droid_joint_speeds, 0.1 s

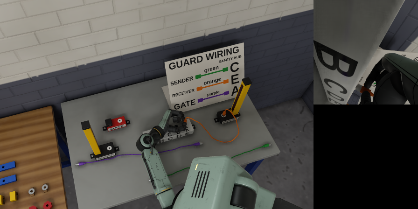R joints 41 8 93 -74 -69 -7, 297 -513 70, -80 -55 -24, 56 -83 1, 1, tips 21 41 129, 24 68 132, 8 54 76, -14 52 67. Torso joints 650. Base. Camera 98 188 1376, 24 -47 -85, -89 -45 -1

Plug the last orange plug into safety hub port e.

[0.01, -0.03, 0.04, 0.01, 0.01, -0.01, 1.00, 0.018, 0.044, -0.029, 0.010, -0.041, -0.029, 0.000, 0.000, 0.000, 0.000, 0.000, 0.000, 0.000, 0.000, 0.000, 0.00]
